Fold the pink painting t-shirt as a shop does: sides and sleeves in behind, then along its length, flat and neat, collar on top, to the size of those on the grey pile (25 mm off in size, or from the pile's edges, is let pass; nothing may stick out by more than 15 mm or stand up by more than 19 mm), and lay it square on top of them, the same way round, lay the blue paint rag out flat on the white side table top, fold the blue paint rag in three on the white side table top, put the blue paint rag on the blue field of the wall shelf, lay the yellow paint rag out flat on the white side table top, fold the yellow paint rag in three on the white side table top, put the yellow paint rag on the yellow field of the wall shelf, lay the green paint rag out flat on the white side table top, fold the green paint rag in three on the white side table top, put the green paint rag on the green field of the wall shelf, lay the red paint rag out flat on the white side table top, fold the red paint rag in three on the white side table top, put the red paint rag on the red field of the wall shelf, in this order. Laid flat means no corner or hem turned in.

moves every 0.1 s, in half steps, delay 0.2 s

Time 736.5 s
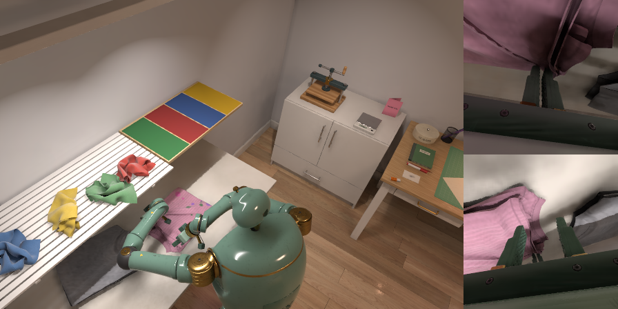C544 R465855458448585505450474418044e544821506 L419871499459586529441499419005e423816415

L495506489
L499510494
L501510497
L500510500
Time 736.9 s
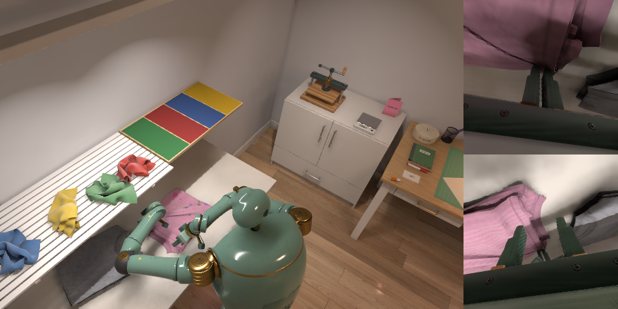C544 R465856458448585505450474418044e544821506 L417872496459586529441499419005e422816410

hold
L502500499
L501490497
L499478498
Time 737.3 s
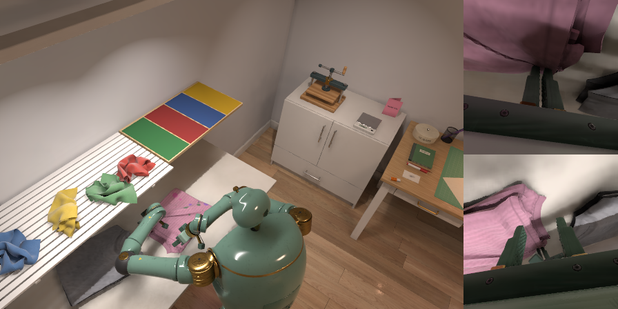C544 R465856458448585505450474418044e544821506 L417874496459586529441499419005e422817410

L499466498
L502456499500500500528
L512444504
L521440508
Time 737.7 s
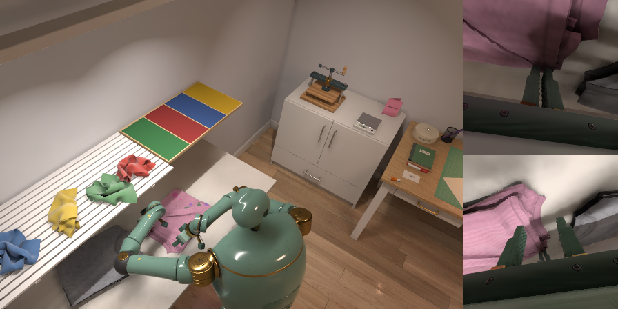C544 R465856458448585505450474418044e544821506 L417867495459586529441499419014e422814409

L516460507
L506484501
hold
hold
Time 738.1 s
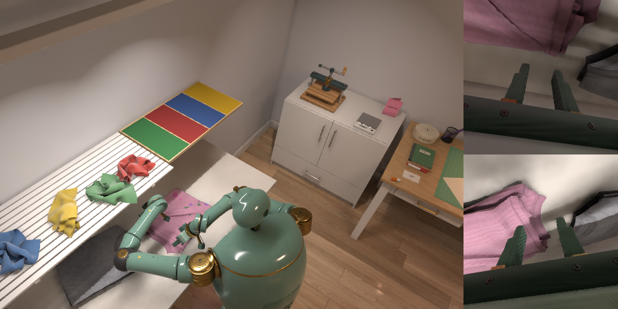C544 R465855458448585505450474418044e544821506 L420859496459586529441499419033e422811411

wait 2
R510498515502504499500 L505498504500502500500
R520498532502508499505 L511498507500504500503
R533498553503512498500 L519496512500506500500
R541498569507514496503e536494539 L525494513500508500500
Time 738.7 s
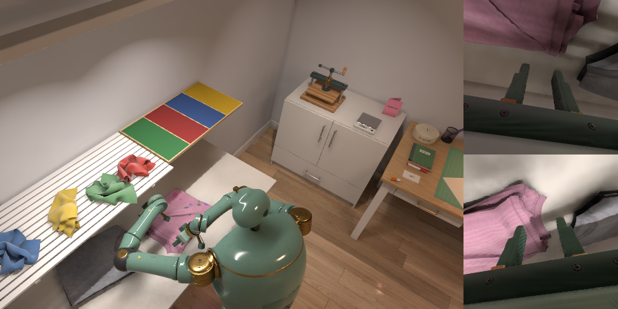C544 R466855461449586507448475418044e546820509 L420859497459586529441499420033e422811412

R545498576508516495500 L526492515500510500500
R548498576507518496500 L527494516500510500504
R546498577507518496500 L527494516500508500500
R546498577507518496503 L527494516500508500500
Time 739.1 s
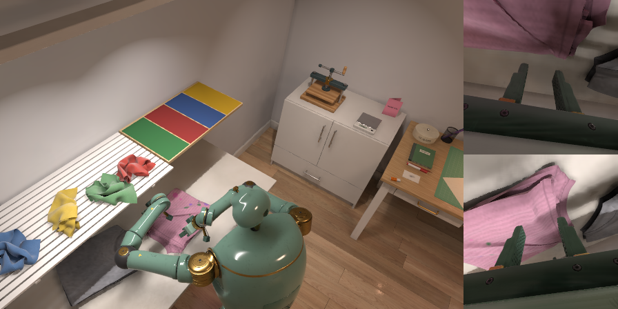C544 R474855474452586514440479423047e552819515 L425858500461586531436499423036e422811414

R546498577508518495500 L528496515502510499500
R546498577508516495500 L528496515502510499504
R546498577508516495500e550492528 L526494515499508498500
R547500579507518496503 L527494516500508500500
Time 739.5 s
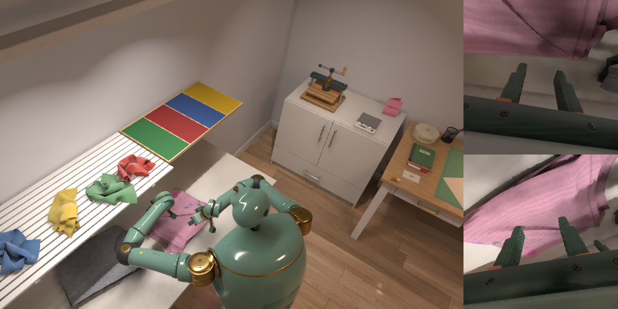C544 R484855491456587525430484431050e563815524 L431857503463586534431499428040e423812418

R546500577507518496500 L526494515500510500500
R544500579507518496500 L528496515500510500505
R541500578507518496500 L531494516500508500500
R541498578507518496500 L537496517500510500500
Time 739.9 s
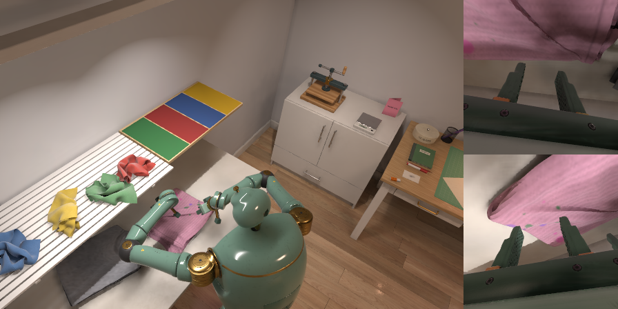C544 R494855508463586535421490440053e574814530 L436856507466587536426499433044e424811421

R537498578507518496500 L547498518500514500500
R530500575505518497503 L559500520502518499500
R526502576504518500500 L573500523502520499500
R522502576504518500500 L582498526500522500504
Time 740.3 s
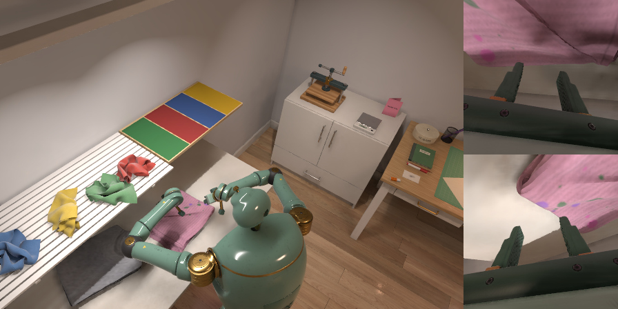C544 R503855525471585543413495450053e584812533 L444856511469587539421499439049e426812426

R522502576503518498500 L585498527500524500500
R522502576503518498500 L584500525502524499500
R522502576504518500500 L586500524502524499500
R520500574503518501505 L587498526500522500500
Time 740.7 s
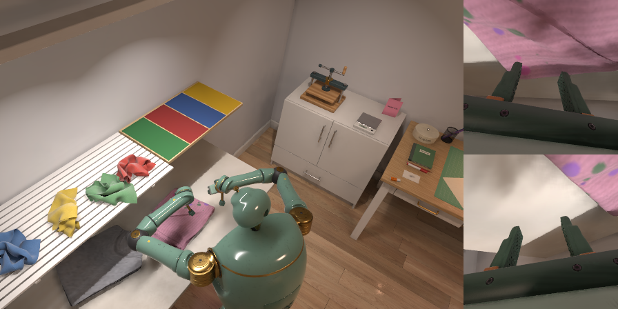C544 R508856542478585549407497463056e590812535 L461856517476587544412500453053e430813435

R520502574503518501500 L587496526501522502500
R520502574504518500500 L587498526503524501504
R520502574504518500500 L586498524502524499500
R519502575504518500500 L584498525500524500500
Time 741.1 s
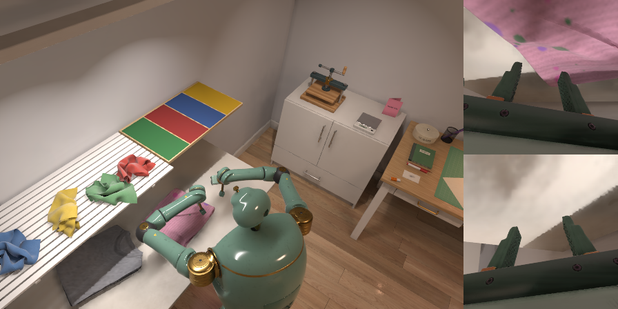C544 R513856559485584553403498476061e593812535 L480856522484586548405499468053e437814446

R518502574504518500500 L587500526502524499500
R518500571503516498503 L590502527502522499500
R520500570502516499500 L587502526502522499500
R520500570503518501496 L581500525502522499503
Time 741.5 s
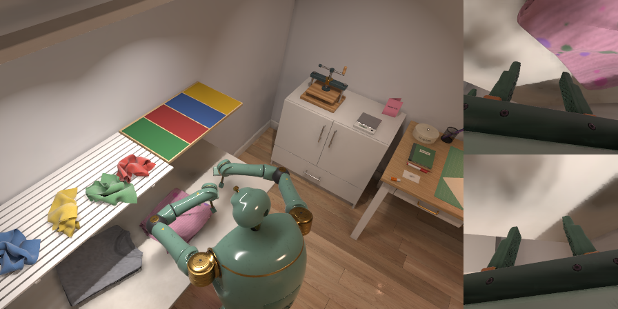C544 R517857578495582557400500491064e591812535 L502856529494586551401500488057e450816458

R516500556504514500500 L564498519502518499500
R510498539503508501500 L545498512502512499500
R503496520503504501500 L525498506500506500500
R500498504
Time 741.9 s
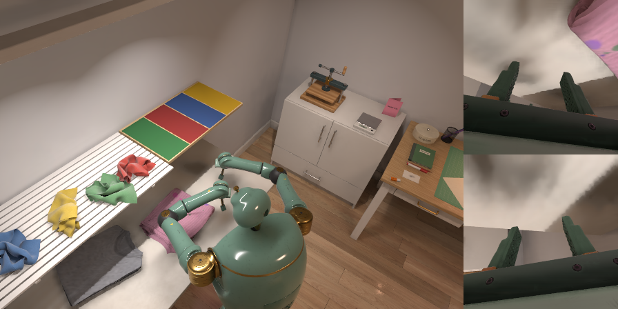C544 R521858591502582558400501502060e589812534 L516856534501586551400500502060e457816463

hold
hold
hold
hold
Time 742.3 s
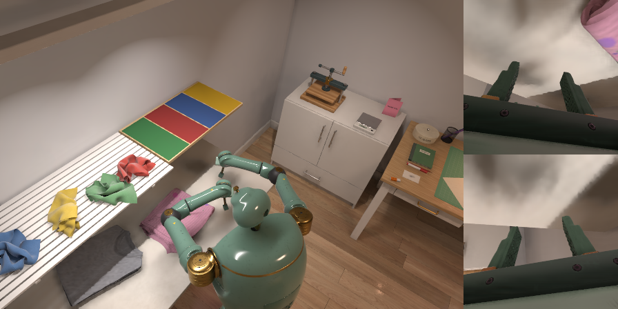C544 R522858594502581559400500503060e588812534 L519856535502586551400500504060e460816465

B500499502
B499495506
B498489513
B497482521
B497476528
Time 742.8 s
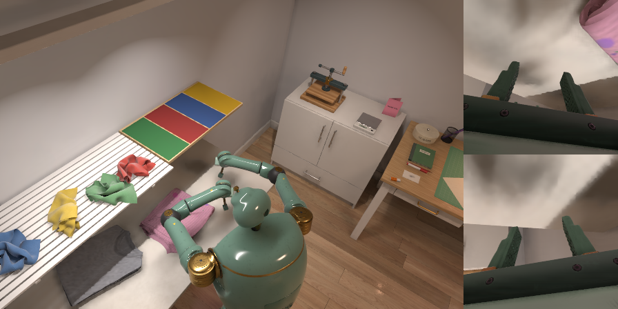C544 R520858594502581559400501502060e588812535 L519856534501586551400500503060e460816464

B496470535
B495465541
B495461546
B495456551
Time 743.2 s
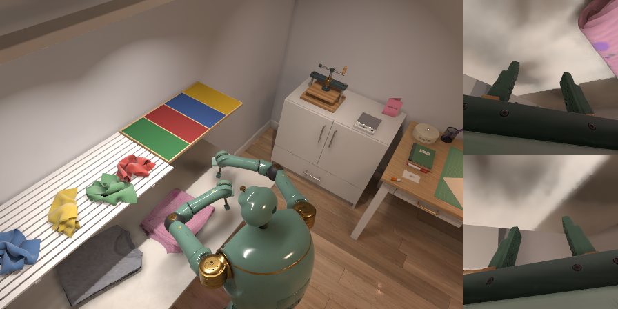C544 R514858593496581558400501493060e586812540 L518856534497586551400500494060e465816459

B494450557
B494448561
B494445564
B494443566
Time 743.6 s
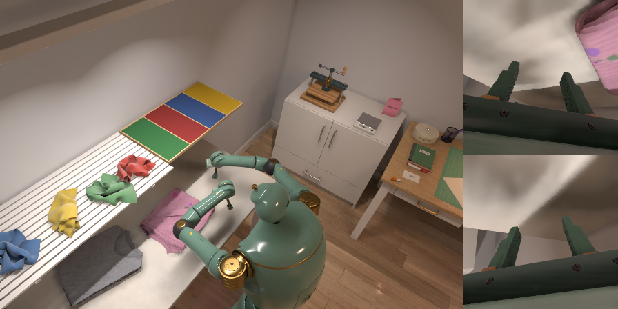C544 R501858591485581557403500474060e581812553 L516856533487586550403500475060e479816449

B494441568
B493440569
B493439571
B494441569
